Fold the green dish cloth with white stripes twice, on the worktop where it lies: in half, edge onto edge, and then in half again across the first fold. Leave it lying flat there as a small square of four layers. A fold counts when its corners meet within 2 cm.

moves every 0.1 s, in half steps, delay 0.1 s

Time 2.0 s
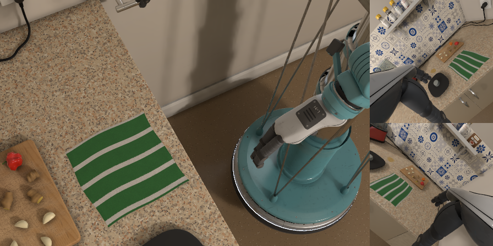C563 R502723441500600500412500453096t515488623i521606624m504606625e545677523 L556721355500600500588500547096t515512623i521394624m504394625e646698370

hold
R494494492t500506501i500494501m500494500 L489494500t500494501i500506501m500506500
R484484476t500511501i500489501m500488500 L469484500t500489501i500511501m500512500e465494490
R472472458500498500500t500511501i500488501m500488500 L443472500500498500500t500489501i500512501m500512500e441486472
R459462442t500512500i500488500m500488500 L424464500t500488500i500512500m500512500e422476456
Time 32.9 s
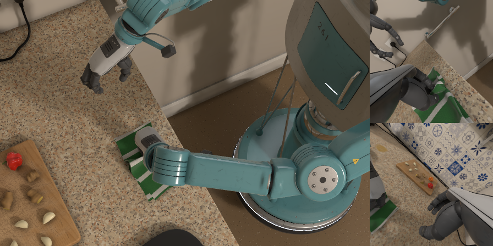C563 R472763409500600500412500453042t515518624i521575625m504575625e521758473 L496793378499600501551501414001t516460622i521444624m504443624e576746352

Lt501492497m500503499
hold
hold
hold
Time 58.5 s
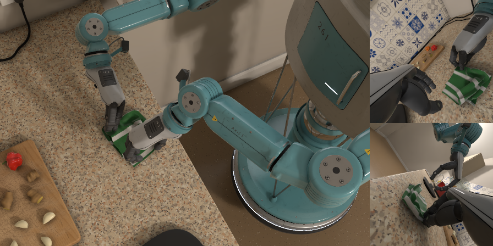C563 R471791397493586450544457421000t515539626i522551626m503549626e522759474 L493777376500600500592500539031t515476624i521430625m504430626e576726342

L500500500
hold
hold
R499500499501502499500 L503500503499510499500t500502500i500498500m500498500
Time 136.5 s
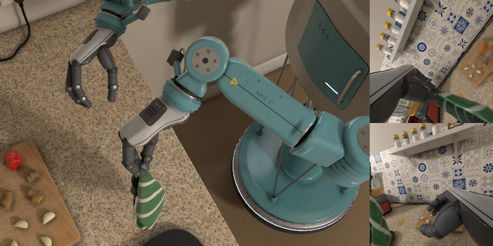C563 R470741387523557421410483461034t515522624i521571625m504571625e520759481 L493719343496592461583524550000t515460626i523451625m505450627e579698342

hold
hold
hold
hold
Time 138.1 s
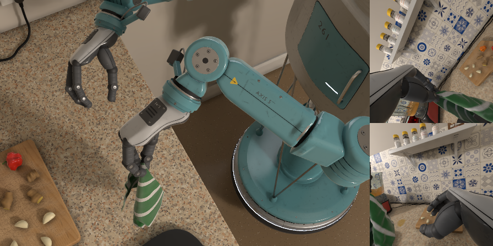C563 R470741387523557421410483461034t515522624i521571625m504571625e520759481 L493719343496592461583524550000t515460626i523451625m505450627e579698342

hold
hold
hold
hold
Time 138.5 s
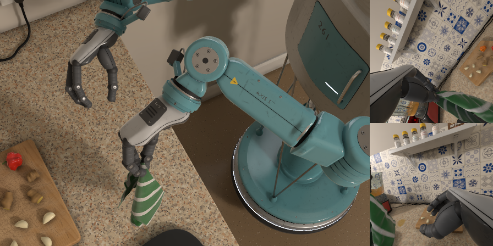C563 R470741387523557421410483461034t515522624i521571625m504571625e520759481 L493719343496592461583524550000t515460626i523451625m505450627e579698342

hold
hold
hold
hold
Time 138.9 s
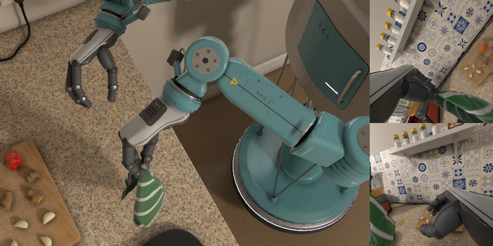C563 R470741387523557421410483461034t515522624i521571625m504571625e520759481 L493719343496592461583524550000t515460626i523451625m505450627e579698342

hold
hold
hold
hold
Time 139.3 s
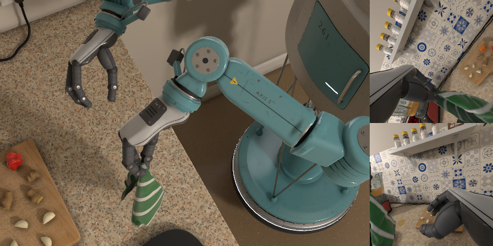C563 R470741387523557421410483461034t515522624i521571625m504571625e520759481 L493719343496592461583524550000t515460626i523451625m505450627e579698342

hold
hold
hold
hold
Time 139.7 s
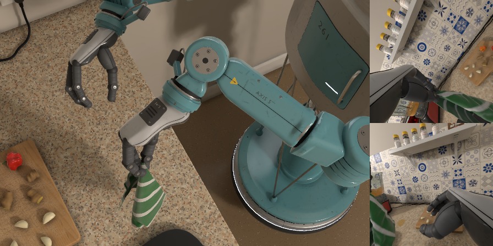C563 R470741387523557421410483461034t515522624i521571625m504571625e520759481 L493719343496592461583524550000t515460626i523451625m505450627e579698342

hold
hold
hold
hold
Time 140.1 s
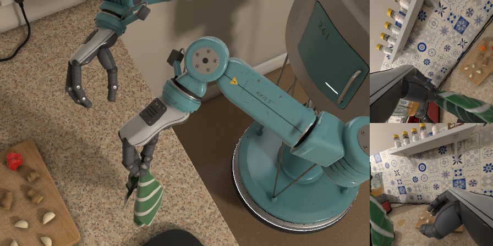C563 R470741387523557421410483461034t515522624i521571625m504571625e520759481 L493719343496592461583524550000t515460626i523451625m505450627e579698342

hold
hold
hold
hold
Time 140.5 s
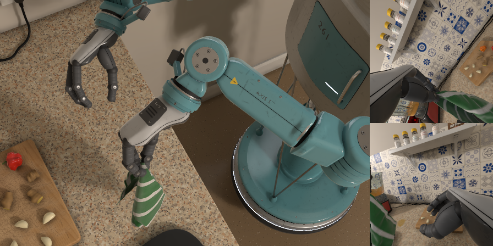C563 R470741387523557421410483461034t515522624i521571625m504571625e520759481 L493719343496592461583524550000t515460626i523451625m505450627e579698342

hold
hold
hold
hold
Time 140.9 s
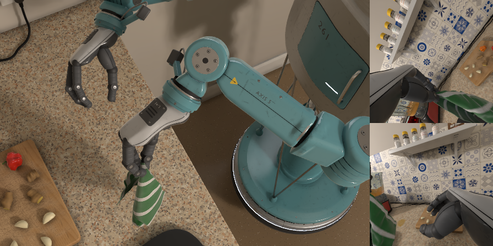C563 R470741387523557421410483461034t515522624i521571625m504571625e520759481 L493719343496592461583524550000t515460626i523451625m505450627e579698342

hold
hold
hold
hold
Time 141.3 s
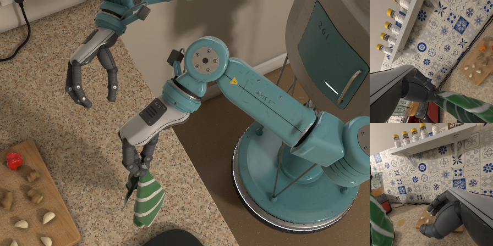C563 R470741387523557421410483461034t515522624i521571625m504571625e520759481 L493719343496592461583524550000t515460626i523451625m505450627e579698342

hold
hold
hold
hold
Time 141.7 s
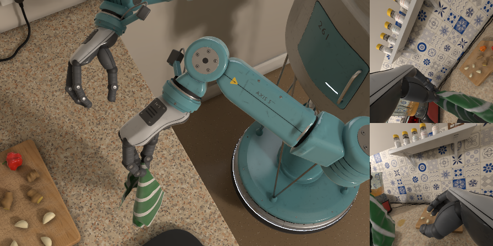C563 R470741387523557421410483461034t515522624i521571625m504571625e520759481 L493719343496592461583524550000t515460626i523451625m505450627e579698342

hold
hold
hold
hold
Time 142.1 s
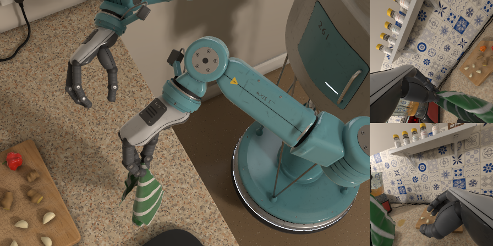C563 R470741387523557421410483461034t515522624i521571625m504571625e520759481 L493719343496592461583524550000t515460626i523451625m505450627e579698342

hold
hold
hold
hold
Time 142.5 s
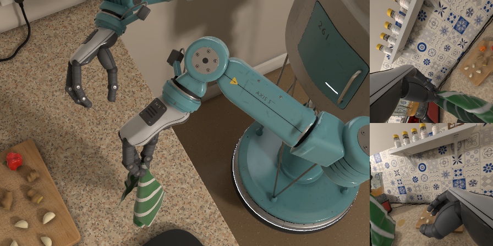C563 R470741387523557421410483461034t515522624i521571625m504571625e520759481 L493719343496592461583524550000t515460626i523451625m505450627e579698342

hold
hold
hold
hold
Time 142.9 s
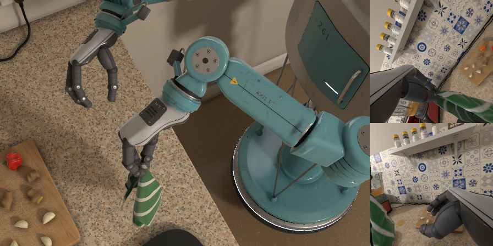C563 R470741387523557421410483461034t515522624i521571625m504571625e520759481 L493719343496592461583524550000t515460626i523451625m505450627e579698342

hold
hold
hold
hold
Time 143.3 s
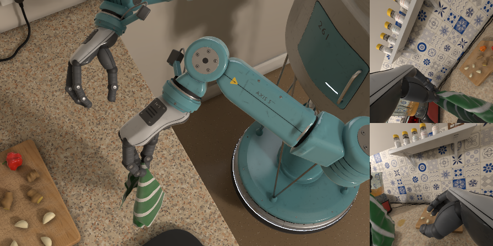C563 R470741387523557421410483461034t515522624i521571625m504571625e520759481 L493719343496592461583524550000t515460626i523451625m505450627e579698342

hold
hold
hold
hold
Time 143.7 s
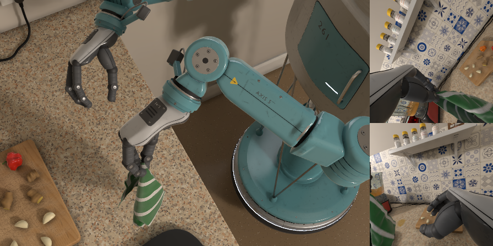C563 R470741387523557421410483461034t515522624i521571625m504571625e520759481 L493719343496592461583524550000t515460626i523451625m505450627e579698342

hold
hold
hold
hold
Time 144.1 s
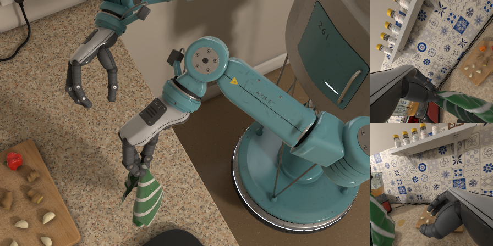C563 R470741387523557421410483461034t515522624i521571625m504571625e520759481 L493719343496592461583524550000t515460626i523451625m505450627e579698342

hold
R503502500499498499500t500502500i500498500m500499500 L504500501500508500500
R507506501497496497500t500504500 L507500504500516500500e516498476
R513510501496494496500t500508499i500495499m500498500 L514500506500526500500e527500462
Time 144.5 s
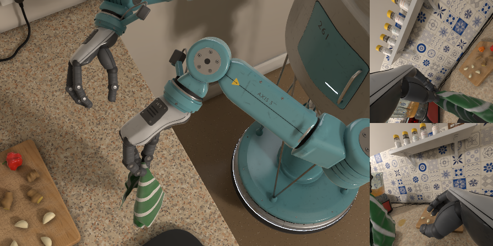C563 R470741387525556421410483460031t515524624i521570625m504571625e520759481 L493719344494592461586525545000t515460626i523451625m505450627e580698340

R514512503496490496500t500502500i500499500m500499500 L518500510501534499500e535502453
R516512504496488496500t500499500m500499500 L521500510501538499500e538510453
R516512504496488496500 L520498508500538500500
R517516503496490496500 L520500508500538500500
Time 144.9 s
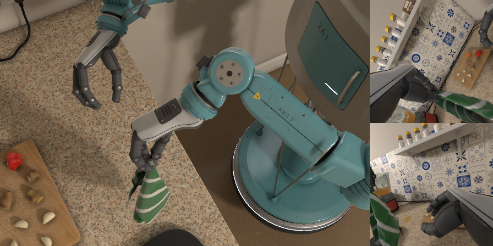C563 R474744388533552421413485453028t515525624i521568625m504569625e521761483 L497719346483592465595525518000t515460626i523451625m505450627e587700331

R517516503497490494500 L518500507500538500500
R517514503497488494500 L518500507500538500500
R516514504496488493500 L520500508501538499500
R516514504496490493500 L520502508501538499500
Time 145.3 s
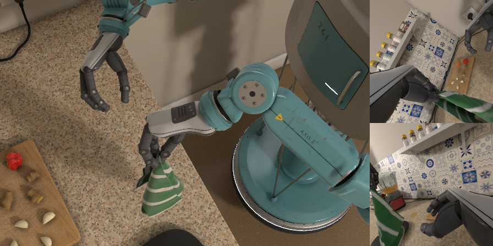C563 R478747389541549423416487447029t515525624i521568625m504569625e523763484 L501719348475592470597524495000t515460626i523451625m505450627e594703324

R517514503497490494500 L518500507503538500500
R517512503496488496500 L518502507501538499500
R517514503497488494500 L520500508500538500500
R517514503497490494500 L518500510500538500500e521510484
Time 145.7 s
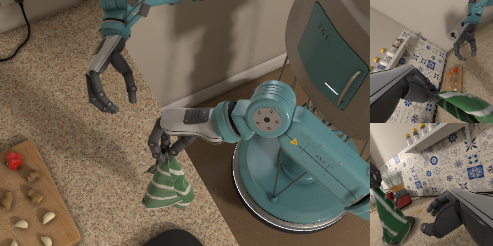C563 R481750390549545425420489441029t515525624i521568625m504569625e524765484 L504719350468592478592524468000t514460626i523451625m505450627e600707319

R517514503497490494500 L517500508501538499500e518508487
R517514503497488494500 L517500506501538499500e517510489
R516514504497488494500 L517500506500538500500
R517514503497490494500 L518500507500538500500
